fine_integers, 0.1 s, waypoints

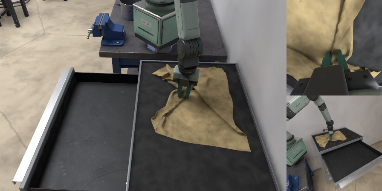R 410 -294 124, 0 0 -100, -84 -54 0, 22. Camera 885 -938 850, -55 48 -68, 67 75 0
40983,-29440,12423,-27566,14990,43,2206

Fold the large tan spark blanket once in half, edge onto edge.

41180,-29493,12417,-27669,14804,47,2000
